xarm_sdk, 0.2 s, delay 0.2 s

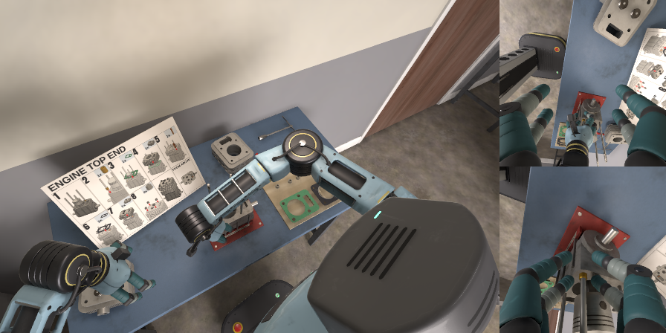R 395 38 126, 14 -32 -94, 92 39 0, 23, tips 19 -20 131, 19 19 131, -19 19 131, -19 -20 131. L 363 274 282, 3 -20 -98, 99 14 0, 82, tips 19 49 131, 19 -49 131, -19 -49 131, -19 49 131. Base. Camera 135 154 923, 41 -35 -84, -58 -81 6
right.set_servo_cartesian([395.4, 37.7, 125.9, -180.0, 20.3, 113.2])
right.set_gripper_position(177)
right.move_thumb(18.6, -20.4, 130.9)
right.move_index(18.6, 19.1, 130.7)
right.move_middle(-18.6, 18.9, 130.8)
right.move_ring(-18.6, -19.8, 131.1)
left.set_servo_cartesian([362.7, 274.2, 282.3, -179.9, 11.7, 97.8])
left.set_gripper_position(627)
left.move_thumb(18.6, 49.5, 131.4)
left.move_index(18.6, -49.1, 131.0)
left.move_middle(-18.6, -49.1, 131.0)
left.move_ring(-18.6, 49.1, 131.0)
base.move(0.0, 0.0, 0.0)

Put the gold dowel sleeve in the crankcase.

right.set_servo_cartesian([393.5, 42.0, 135.3, -180.0, 20.3, 113.3])
right.set_gripper_position(214)
right.move_thumb(18.5, -22.3, 130.9)
right.move_index(18.6, 22.0, 131.4)
right.move_middle(-18.6, 23.9, 131.9)
right.move_ring(-18.6, -22.5, 130.9)
left.set_servo_cartesian([362.8, 274.2, 282.2, -179.9, 11.6, 97.8])
left.set_gripper_position(628)
left.move_thumb(18.6, 49.7, 131.4)
left.move_index(18.6, -49.4, 131.0)
left.move_middle(-18.6, -49.4, 131.0)
left.move_ring(-18.6, 49.5, 131.0)
base.move(-0.1, 0.0, 0.0)
